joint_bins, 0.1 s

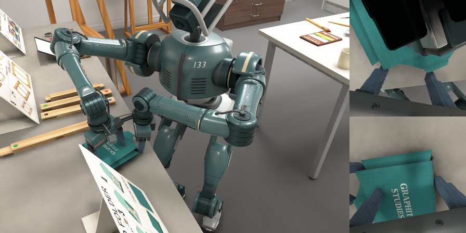R joints 116 28 -119 96 -59 76 -18, 445 -115 40, -14 4 -99, 95 -27 -15, 93. L joints 92 13 -89 106 -84 78 -138, 346 -66 24, -7 -22 -97, -77 -61 19, 65. Torso joints 253. Base. Camera 1035 414 761, -72 -35 -60, -44 90 0

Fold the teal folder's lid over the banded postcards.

128 128 128 129 126 126 130 216 131 123 127 124 131 133 133 150 128 128 128 128
